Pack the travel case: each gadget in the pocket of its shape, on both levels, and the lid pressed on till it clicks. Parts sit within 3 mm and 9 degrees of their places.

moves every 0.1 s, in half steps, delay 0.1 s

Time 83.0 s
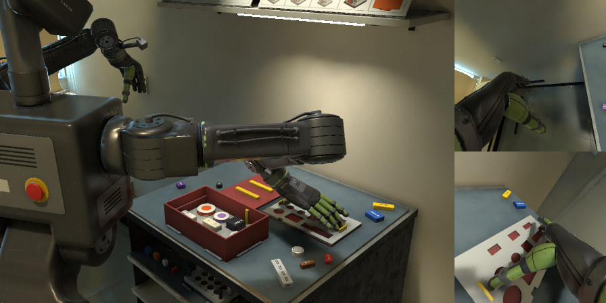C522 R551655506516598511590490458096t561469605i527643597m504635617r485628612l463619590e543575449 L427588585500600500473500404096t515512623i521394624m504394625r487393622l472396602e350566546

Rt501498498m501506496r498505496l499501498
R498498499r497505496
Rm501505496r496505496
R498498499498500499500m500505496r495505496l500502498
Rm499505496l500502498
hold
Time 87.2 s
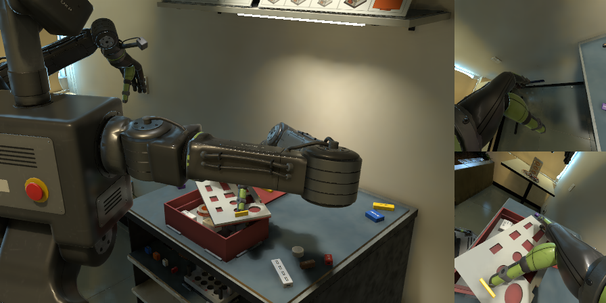C522 R501633500481598497436490577096t561473608i527643597m505640613r482631609l463621589e539575410 L427588585500600500473500404096t515512623i521394624m504394625r487393622l472396602e350566546

R465500496500450500500
R465504496500452500500
R470510496500458500500
R477514497500468500500
R487510497500482500500
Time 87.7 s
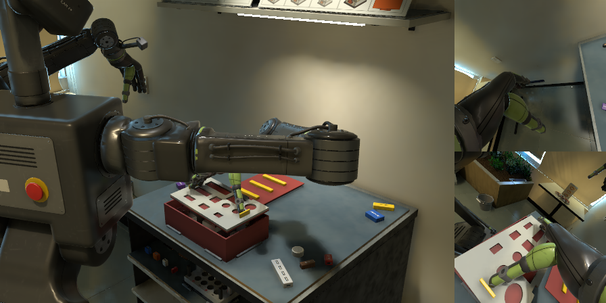C522 R493635499484598489410490543096t561473608i527643597m505640613r482631609l463621589e543573425 L427588585500600500473500404096t515512623i521394624m504394625r487393622l472396602e350566546

hold
hold
hold
R496498499498506503500
R493498499495510503500
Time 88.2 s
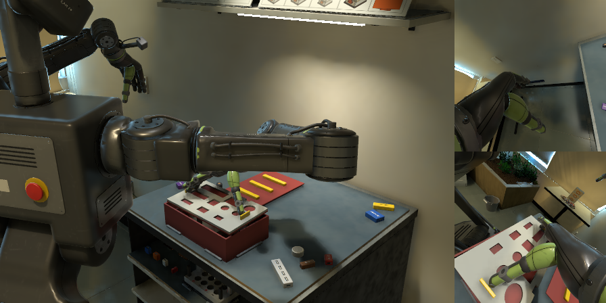C522 R492636499484598488408490539096t561473608i527643597m505640613r482631609l463621589e543573429 L427588585500600500473500404096t515512623i521394624m504394625r487393622l472396602e350566546

R494502498
R497504498
R497504498
R498502499
R498504499
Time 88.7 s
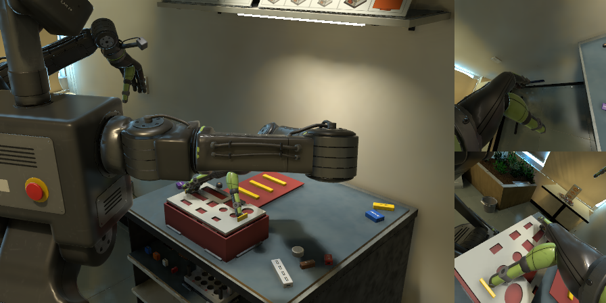C522 R491638498482597486410489543096t561473608i527643597m505640613r482631609l463621589e543574428 L427588585500600500473500404096t515512623i521394624m504394625r487393622l472396602e350566546

R498506499
hold
hold
hold
R496506499
R496516499
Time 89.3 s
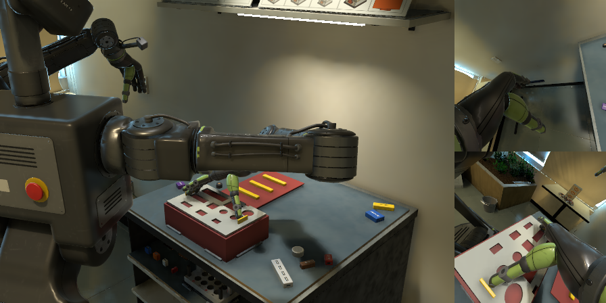C522 R491639498482597486410489543096t561473608i527643597m505640613r482631609l463621589e543574429 L427588585500600500473500404096t515512623i521394624m504394625r487393622l472396602e350566546

R498520499
R498518499
R498514499
R498510499
R498506499
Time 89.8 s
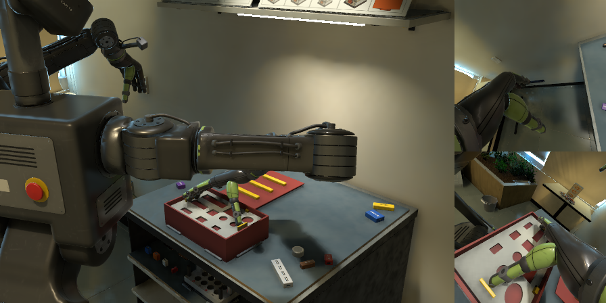C522 R491644498482597486410489542096t561473608i527643597m505640613r482631609l463621589e543575430 L427588585500600500473500404096t515512623i521394624m504394625r487393622l472396602e350566546

R497502500
R497500500
hold
hold
Rt499498499m499494504r504495503l499501498
hold
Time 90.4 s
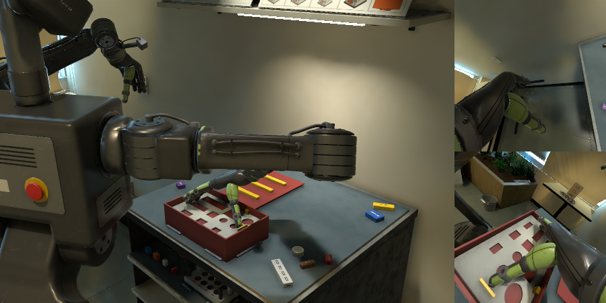C522 R491645499482597486410489542096t561473608i527643597m505640613r482631609l463621589e543575431 L427588585500600500473500404096t515512623i521394624m504394625r487393622l472396602e350566546

hold
Rt501500499m499498501r502498501l500501498
Rm499497502r502498501
Rm499497502r502498502l500501498
Rt502500499m499496502
Rm499496502r500499501l499501499
R500500497498500499500m499496502r501498501
Rt502500499m499496502r502498501
Rt502501500r502497501l500501498
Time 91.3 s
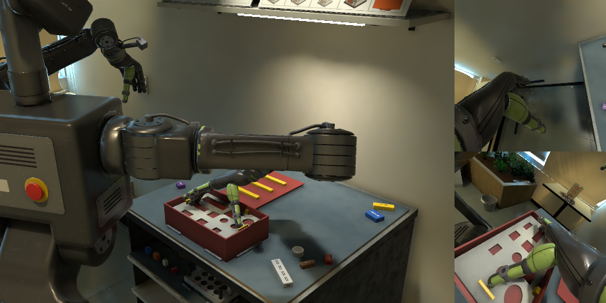C522 R491645499482597486410489542096t563472606i527643597m503634617r489625613l463619590e543575431 L427588585500600500473500404096t515512623i521394624m504394625r487393622l472396602e350566546

Rt502503501m499495503r502497502
R498498499t502505502
R498494499t502502501r501497501l499501498
R498486499t500499500l499501499
R498500499500500500500t497499501r501499500
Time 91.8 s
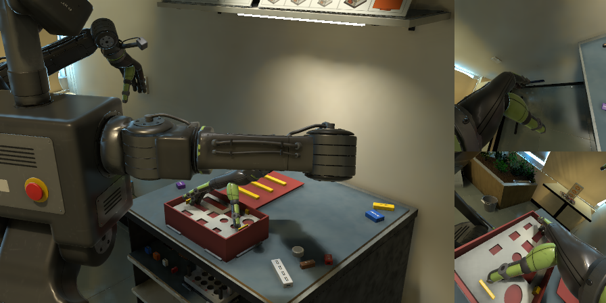C522 R491645498482597486410489542096t566477608i527643597m503631618r491620616l464618592e543575431 L427588585500600500473500404096t515512623i521394624m504394625r487393622l472396602e350566546

Rt495498501m499498501
Rt497497500m499498501
Rt498497499l500502498
hold
Rt499498499i499500500
Rt493501504i496494507m499487505r500496502
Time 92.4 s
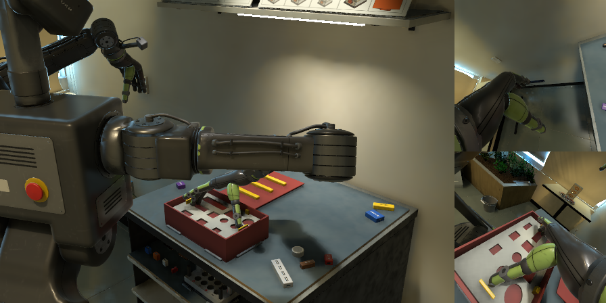C522 R491645499481597486410488542096t561473608i527643597m503630619r491620616l463620590e543575431 L427588585500600500473500404096t515512623i521394624m504394625r487393622l472396602e350566546

Rt479506510i493481517m500449503r498469506l502487510
Rt467510512i491470522m502420478r497434490l509453517
R501506496t467512510i492472517m504424458r498428460l514426494
Rt476512508i497481509m499464459r499445450l512438461
Rt483514508i497491504m500493478r498467453
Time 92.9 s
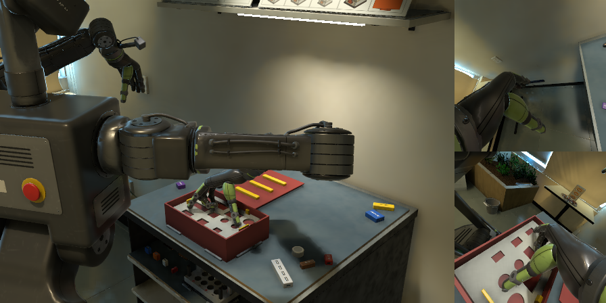C522 R488643497482597484409490541090t535474615i517611621m505547589r489561607l479554596e543575431 L425588585500600500473500404096t515512623i521394624m504394625r487393622l472396602e350566546

Rt479515508m501499491r501496477l501496476
Rt477514508m501499495
R503510500t472517507i500489503l501500496
R509490502509498505500t475519506i499487503
R525468504509500505500t479520505i500489502
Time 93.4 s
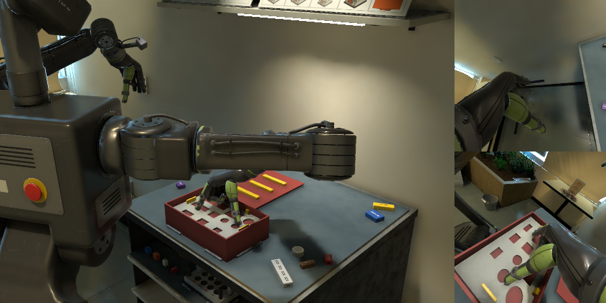C522 R491643498484597484411493544075t533483620i515602625m506544575r490541566l479539561e543575431 L427588585500600500473500404096t515512623i521394624m504394625r487393622l472396602e350566546

R556460506510508503500i500489500
R586458507511516499500t497508500i500491499
R605470506511520493500i500498499
R615486506509522492500i500498500
R618498509509522492500t497501498
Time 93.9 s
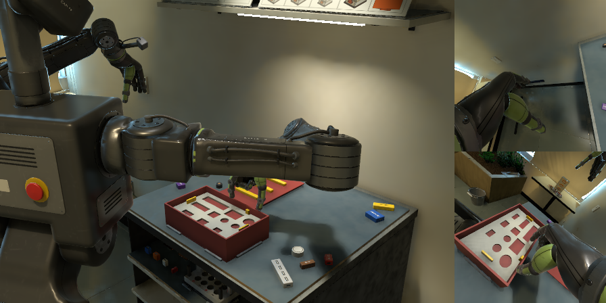C522 R512635501485599494416491554046t517505625i515588625m506543575r490541566l479539560e542574421 L427588585500600500473500404096t515512623i521394624m504394625r487393622l472396602e350566546

R617502510510522490500t499500500i500492500m500500499
R617500510509522489500t500503500i500499500
R615500509507522488500t500506500i500496500
R615500509507522488500t500502500i500503500
R614500511507522488500
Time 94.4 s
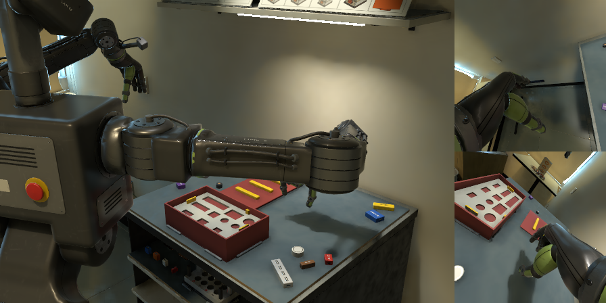C522 R545636504494600504429493570039t515509624i515583625m506543574r490541566l479539560e541574419 L427588585500600500473500404096t515512623i521394624m504394625r487393622l472396602e349566546

R614500511507522488500m500500501
R615500512507522488500
R613502512506522487500e506496551 Le504500498
R611506511506522487500
R608516511506522487500
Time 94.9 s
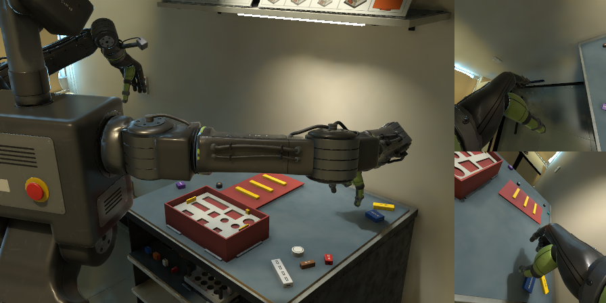C522 R577637507505599510444495583042t515508625i515586625m506543575r490541566l479539560e543574428 L427588585500600500473500404096t515512623i521394624m504394625r487393622l472396602e349567546

R597532510503520487500
R569544509502514491500
R536552506502508494500
R512536501
R501512498
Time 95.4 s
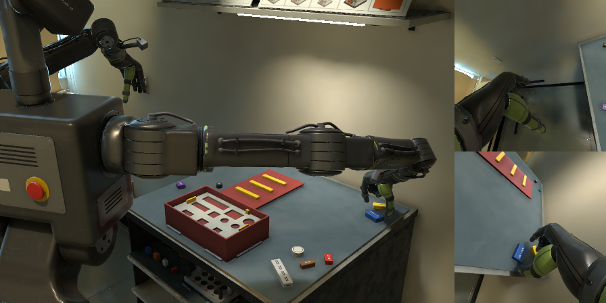C522 R596648509513599511455496589042t515508625i515586625m506543575r490541566l479539560e542580447 L427588585500600500473500404096t515512623i521394624m504394625r487393622l472396602e349567546

hold
hold
R496498499
hold
R494498501498500499500t500501500i500498500
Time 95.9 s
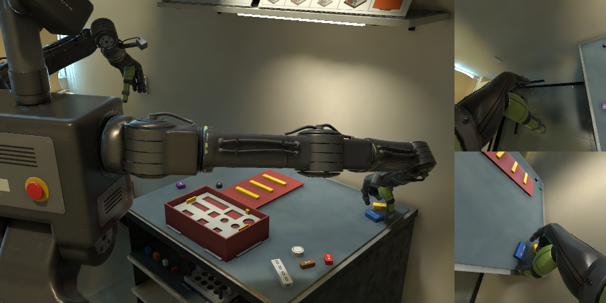C522 R597649509514598511455496589042t515508625i515586625m506543575r490541566l479539560e542581448 L427588585500600500473500404096t515512623i521394624m504394625r487393622l472396602e349567546

R492500501496500499500t500506500i500494500m500500498r500500499l500501499e497506495
R489504501494500498500t500501500i500499500m500500499r500499500e498508493
R490508500494500498500t500506500i500494500m500500499r500500499l500500499
R493510499497500498500t500501500i500498500m500500501r500500501l500500501
R496514499t500505500i500493500m500500499r500500499l500500499
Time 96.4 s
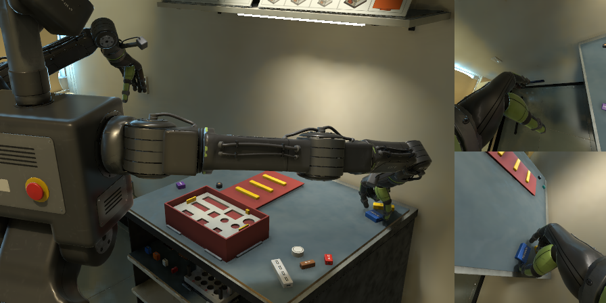C522 R596650510515599507455500589034t515513625i515580625m506543573r490540565l479539559e542582447 L427588585500600500473500404096t515512623i521394624m504394625r487393622l472396602e349566546

R496510499t500499500i500502500m500500501r500500501l500500501
hold
hold
R497496498l501500500
hold
R497496498t500505500i500495500
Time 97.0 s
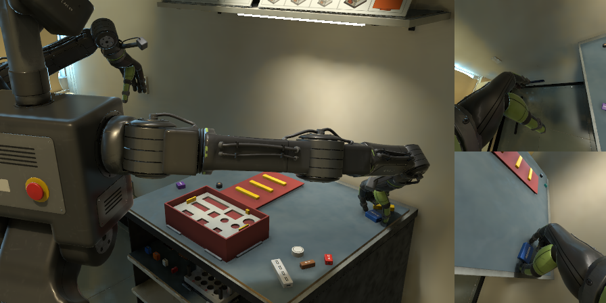C522 R595653510516598507455501589035t515512625i515581625m506543574r490540566l479539560e542583447 L427588585500600500473500404096t515512623i521394624m504394625r487393622l472396602e349567546

hold
R497496495t500505500i500495500
Rt500504500i500495500
R497496498t500504500i500495500
Rt500504500i500495500
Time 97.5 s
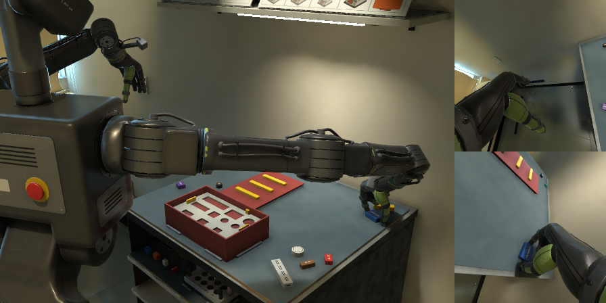C522 R595653509516598507455501589026t515518625i515574625m506543574r490540566l479539560e542583447 L427588585500600500473500404096t515512623i521394624m504394625r487393622l472396602e349567546

Rt500502500i500498500
Rt500506499i500494499m500500498r500500499l500500499
Rt501512498i501489498m500500497r500500497l500500497
Rt501513497i502487497m500500497
R491486498t501514497i502485497m500500497r500500497l501500497
R478466495m500500497r500500497
R458454492500498500500m500500497l501501498
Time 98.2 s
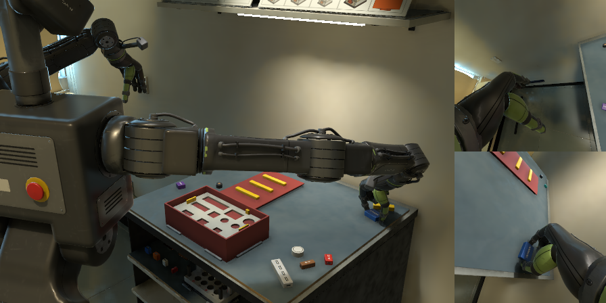C522 R594651510516599507455501589023t515520624i515572625m506544570r490540563l479539556e542583446 L427588585500600500473499404096t515512623i521394624m504394625r487393622l472396602e349567546

R432456490502494501500m500500497r500500497l500500498
R412462489502492501500
R397468488500490500500m500500497r500501497l500500498
R384472485499488502500
R377476485499488502500m500500497r500501498l500501498
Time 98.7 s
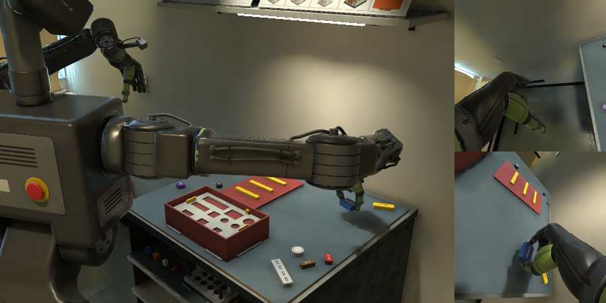C522 R573641507516598508449501586023t515520624i515572625m506544566r490540558l479540553e542575425 L427588585500600500473500404096t515512623i521394624m504394625r487393622l472396602e349567546

R379478486500490500500
R377478485500490500500
R377478485500488503500m500501499r500501499l500501499
R379478486500488503500
R379478486499488502500
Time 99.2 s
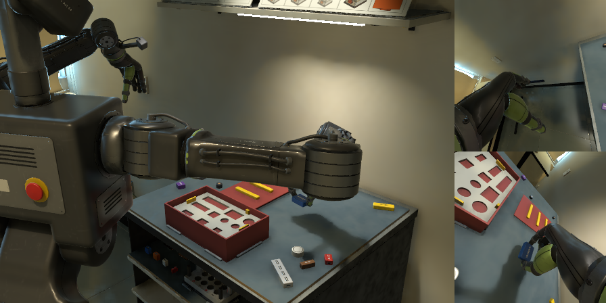C522 R541636503514598510441501581023t515520624i515572625m506544563r490542557l478541551e539572409 L427588585500600500473500404096t515512623i521394624m504394625r487393622l472396602e349567546

R380478484499490502500r499501499
R380482484499490502500
R380496484500488500500e502506501
R389514486500490500500
R421532491500494500500
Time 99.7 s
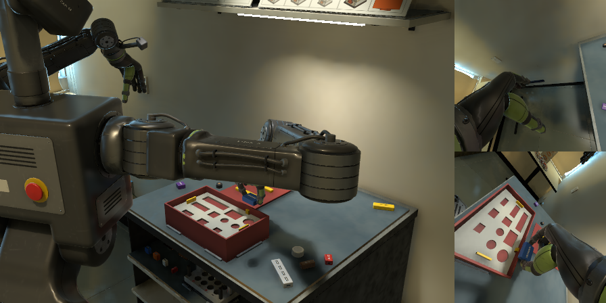C522 R509633499514598511433501574023t515520624i515572625m506545563r490542556l478542551e537570406 L427588585500600500473500404096t515512623i521394624m504394625r487393622l472396602e350567546

R454544494499496502500
R480532497
hold
hold
hold
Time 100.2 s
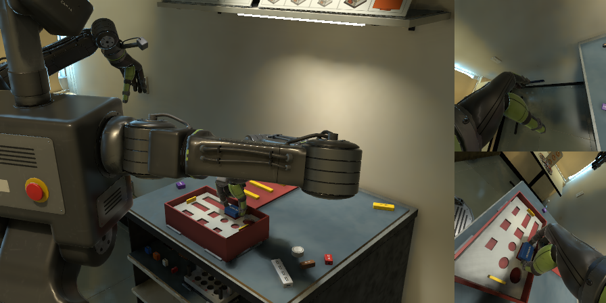C522 R501640498513599511431501573023t515520624i515572625m506545563r490542556l478542551e539572410 L427588585499600500473500404096t515512623i521394624m504394625r487393622l472396602e350567546

R498496496502500501500
R499494494
R498498496
hold
R498502499
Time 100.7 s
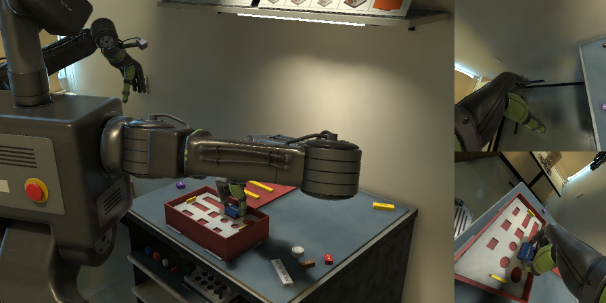C522 R501640498512599511431500573023t515520624i515572625m506545563r490542556l478542551e538571408 L427588585500600500473500404096t515512623i521394624m504394625r487393622l472396602e350567546

R498502499
hold
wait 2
Rt500507499i500493499
Rt499500500i500499500
Rt500498500i500502500
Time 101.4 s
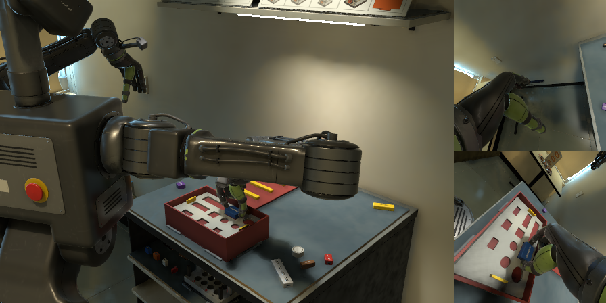C522 R501640498512599511431500573023t515520624i515572626m506545563r490542556l478542551e538571409 L427588585500600500473500404096t515512623i521394624m504394625r487393622l472396602e350567546

Rt500496500i500504500
Rt500492500i500509500m500499503r500499502l500499501
Rt500493500m500499506r501497503l501497503
Rt500496500i500504500m500500506r500499506l501498505
Rm500500506r500499504l501499503
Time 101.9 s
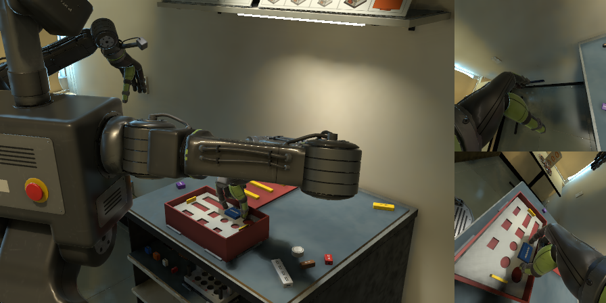C522 R501640498512599511431500573035t515512624i515581626m506544566r490541558l478540552e538571409 L427588585500600500473500404096t515512623i521394624m504394625r487393622l472396602e350567546

Rm500500505l500500502
Rm500500504r500500502l500500502
R498496499r500500502
R498492499r500500502l501500502
R495476503r500500502l501500502
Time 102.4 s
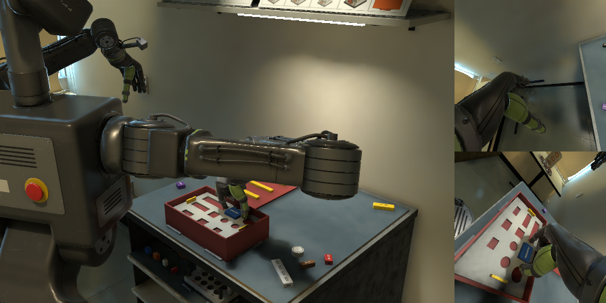C522 R501640498512599511431500573037t515511624i515582626m506544574r490540563l478539557e538571409 L427588585500600500473500404096t515512623i521394624m504394625r487393622l472396602e350567546

R487456513499502502500r500500502
R472450539496506505500r500500502l500500501
R450458573493512509500l500500501
R435476599490514513500
R428494611490516513500
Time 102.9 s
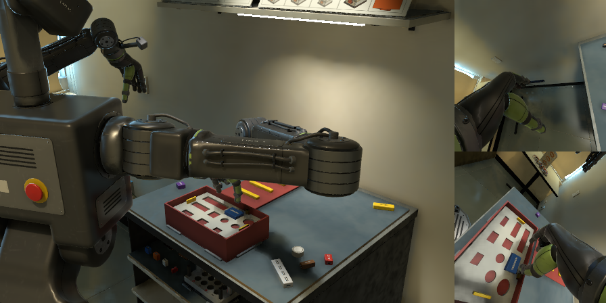C522 R495631506509599508435499576037t515511624i515582626m506544574r490540566l479539559e541574418 L427588585500600500473500404096t515512623i521394624m504394625r487393622l472396602e350567546

R428506611490518513500e501524651
R427510608492518514500e484520643
R430510605494518513500e472516633
R430512605493518515500e463522621
R433522605493516515500e451524617
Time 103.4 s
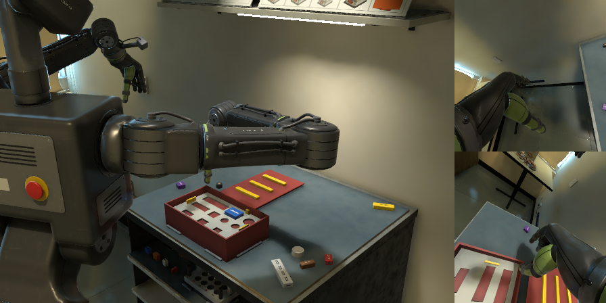C522 R476633535496600498447500585037t515511624i515582626m506544574r490540566l479539560e540580458 L427588585500600500473500404096t515512623i521394624m504394625r487393622l472396602e350567546

R435536602494516513500e445532602
R448552582497514510500e449538577
R468560551499508507500e464534546
R487552520500504503500e480528520
R496526505
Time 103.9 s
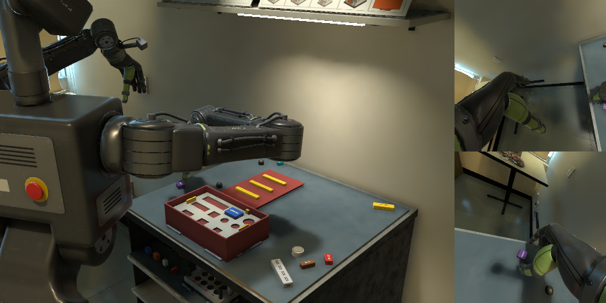C522 R461644559485599493458500591037t515511624i515582626m506544574r490540566l479539560e528588482 L427588586500600500473499404096t515512623i521394624m504394625r487393622l472396602e350567546

R501504498
hold
hold
hold
hold
R501500498
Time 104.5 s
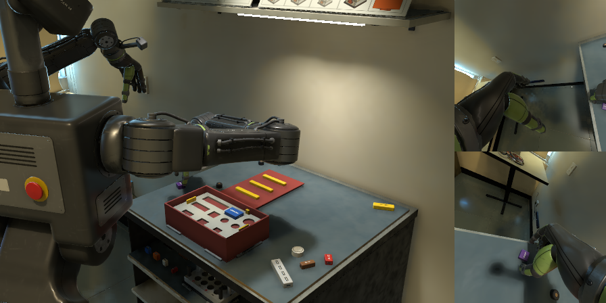C522 R460647559484599494458499591037t515511624i515582626m506544574r490540566l479539560e527590482 L427588585500600500473500404096t515512623i521394624m504394625r487393622l472396602e349566546

hold
hold
hold
R500500497t500511500i500489500
R498504496500500503500t500504500i500496500
R498510496t500503500i500497500
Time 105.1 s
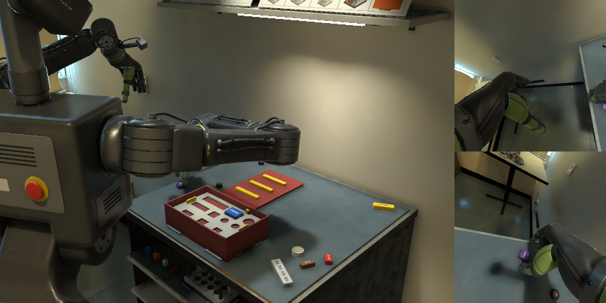C522 R461647559484599494459499591029t515516625i515576626m506544574r490540566l479539560e527590482 L427588585500600500473500404096t515512623i521394624m504394625r487393622l472396602e350566546

R500514497t500504500i500496500
R500514497t500504500
R500512497t500504500
R498508499t500504499i500495499
R498502499t500502500i500499500
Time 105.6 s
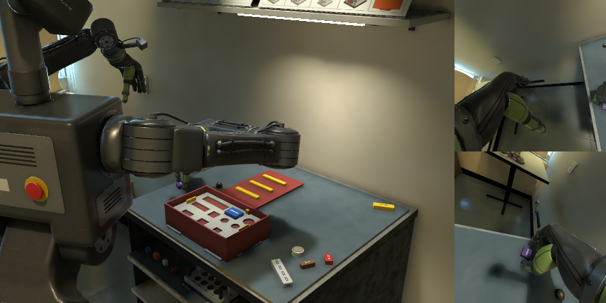C522 R461651559483598494458499591022t515521625i515572626m506544574r490540566l479539560e527592481 L427588585500600500473500404096t515512623i521394624m504394625r487393622l472396602e350566546

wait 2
Rt500505500i500494500
R501498498498498499500
Rt500505500i500493500
R498498499500500500500t500505500i500493500
Rt500505500i501493500
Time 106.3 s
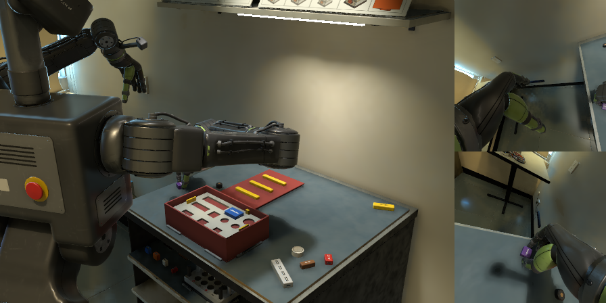C522 R461652559484598493458500591012t515527625i515565626m506544574r490540566l479539560e527592482 L427588585500600500473500404096t515512623i521394624m504394625r487393622l472396602e350566546

Rt500504499i501495498
Rt501509497i502491496m500500498r500500498l500501498
R500494497t502514496i502486495m500500497r500500497l501500497
R499472494i502487496m500500497r500500497l501500497
R503444487500498500500m500500497r500500497l501501497
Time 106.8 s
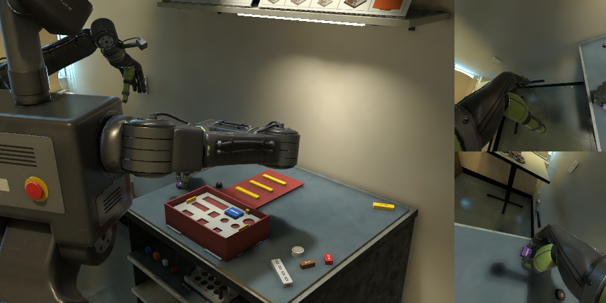C522 R461651559483598493458499591010t515528624i516562625m506544572r490540564l479539558e527592482 L427588585500600500473500404096t515512623i521394624m504394625r487393622l472396602e350566546

R513422464500494500500m500500497r500500497l501500498
R526416439500490500500m500500497r500500497l500500498
R538434413500486500500m500500497r500500497l500500498
R545462395499484502500e547472408
R549482386499482502500m500500497r500501497l500501498
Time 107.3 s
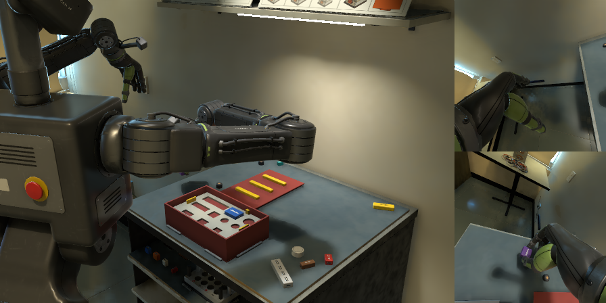C522 R466634547484598492452499588010t515528624i516562625m507544567r490540560l479540554e535584471 L427588585500600500473500404096t515512623i521394624m504394625r487393622l472396602e349566546

R550492384497480500500
R549496386497480500500m500500497l500501498
R550498384497482500500
R549504386500482500500m500501498r500502499l500501499
R544514392500482500500
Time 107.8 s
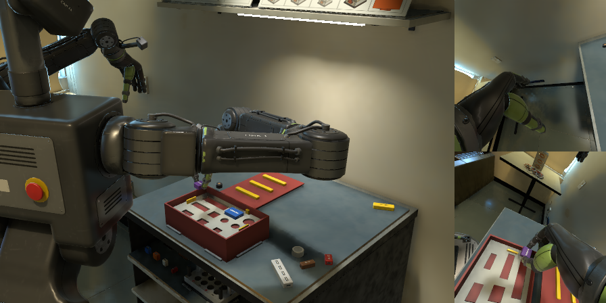C522 R480632517485598490439499579010t515528624i516562625m507544563r490541557l478541551e543579440 L427588585500600500473500404096t515512623i521394624m504394625r487393622l472396602e350567546

R533528419497486500500
R521538448497490500500
R510528477
hold
hold
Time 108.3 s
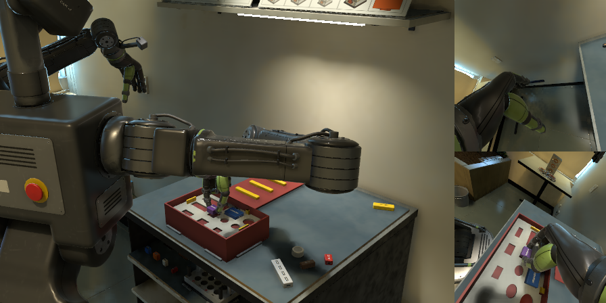C522 R488638498486598488430499572010t515528624i516562625m507545562r490543556l478542551e542575421 L427588585500600500473500404096t515512623i521394624m504394625r487393622l472396602e350567546

hold
hold
hold
R496498499
hold
hold
